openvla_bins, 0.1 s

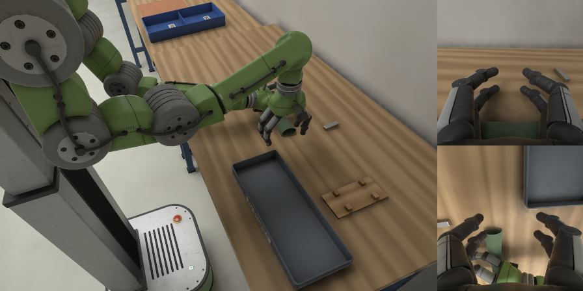R 185 -38 796, 8 68 73, -95 28 -16, 90, tips 19 -53 147, 18 53 147, -18 53 147, -18 -53 146. L 250 -163 944, 93 -9 35, 31 68 -66, 40, tips 18 28 147, 18 -28 147, -18 -28 147, -18 27 146. Base. Camera 1498, -8 -68 -73

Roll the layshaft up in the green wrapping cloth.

128 128 128 128 128 128 182 128 128 128 128 128 128 128 128 128 128 128 128 128 128 128 128 128 128 81 128 128 128 128 128 128 128 128 128 128 128 128 128 128 128
